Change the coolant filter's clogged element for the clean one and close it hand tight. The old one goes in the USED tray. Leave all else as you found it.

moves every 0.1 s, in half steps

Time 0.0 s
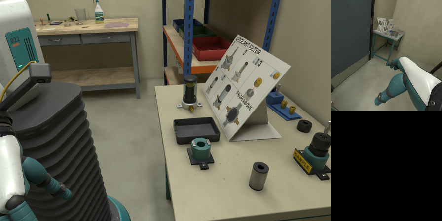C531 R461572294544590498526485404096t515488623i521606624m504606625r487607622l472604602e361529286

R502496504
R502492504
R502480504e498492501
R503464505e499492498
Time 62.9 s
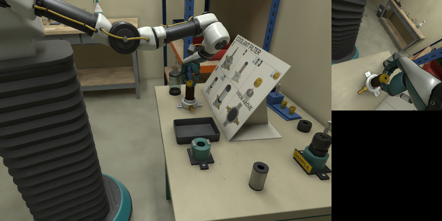C531 R523595462501600501438500579025t516527624i525566625m506566625r490543555l478542551e464541431

R496496502498512501500t500499500i500501500m500501500
R498496501498530501500t500498500i500502500m500502500
R497496499498550501500t500496500i500504500m500504500
R496498500501572502500t499491500i499509500m500510500r500498502l500499502
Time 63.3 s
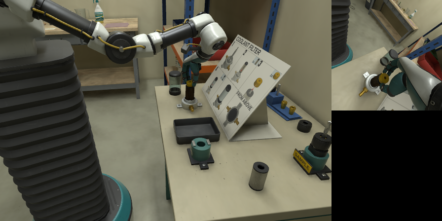C531 R523595462501600499458501591032t516523624i525570625m506570625r490543555l478542551e460548428

R495498498501584502500t499493500i499510500m500508500r500499504l500499503
R495496498500596500500i499505500r500498507l501498506
R496494500500608500500t500499500
R495496503500616500500r500499502l500500503
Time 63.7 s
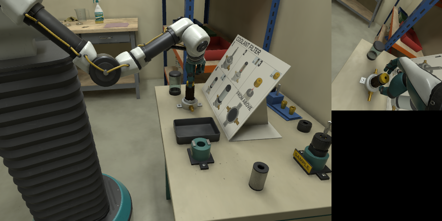C531 R523595462500600500523500597045t515517624i524577625m506576625r490541562l479539557e448564420

R495498504500618500500r500500502l500500502
R497498504500618500500
R499498503499620498500r500500502
R498496501499620498500r500500502l500500501
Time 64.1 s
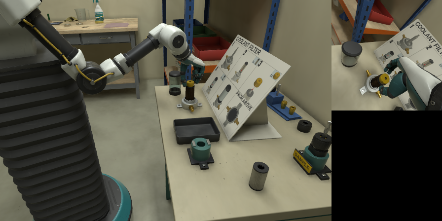C531 R523595462500600501585500552045t515517624i524577625m506576625r490541564l479540559e433573426

R498496501497620499500
R498498501498620501500
R497498504498618501500
R497498504498618501500
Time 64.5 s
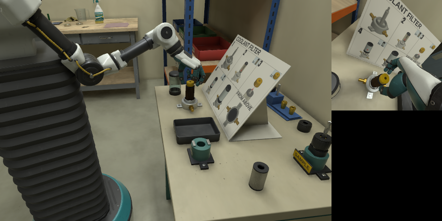C531 R523595462500600502597500475045t515517624i524577625m506576625r490541565l478540559e426572442

R497496504496618502500
R499496503496620502500
R499496503496620502500
R498494501496616502500
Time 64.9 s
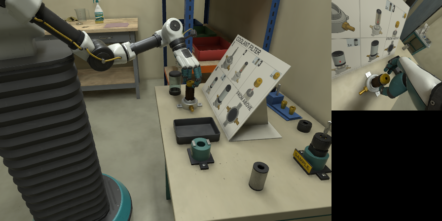C531 R523595462500600501550501414045t515517624i524577625m506576625r490541565l478540559e435562452

R498494501498606501500
R498494501498592501500
R496494500498560501500
R496492500500526500500
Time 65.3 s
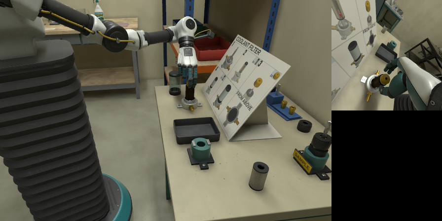C531 R523595462500600500501500400045t515517624i524577625m506576625r490541565l478540559e448546456

hold
hold
R496498500500500500500
hold
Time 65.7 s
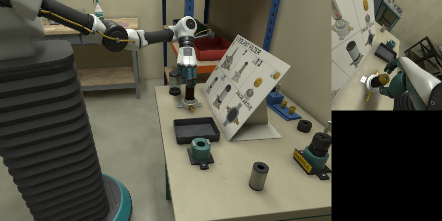C531 R523595462500600500500500400045t515517624i524577625m506576625r490541565l478540559e449546456

hold
R498496501500496500500t500512500i500488500m500488500
R498496501500488500500
R496496502500470500500t500511500i500487500m500487500
